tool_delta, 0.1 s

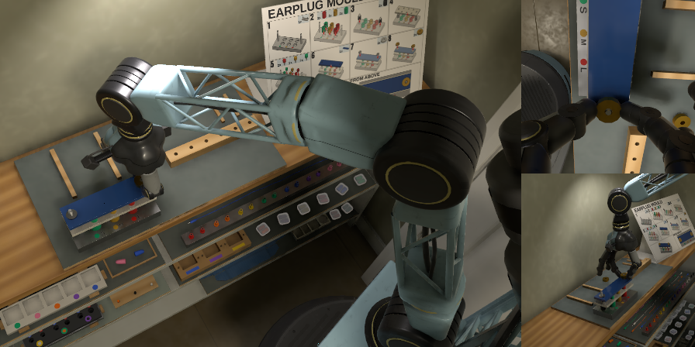R -117 998 550, 0 100 0, -53 0 85, 23, tips 0 -24 176, 30 95 176, 0 22 178, -30 95 177. Camera 1108, 11 86 50, 99 -12 0

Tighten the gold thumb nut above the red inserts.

R500500500500500543486t500508497i500501500m500487496r500500500
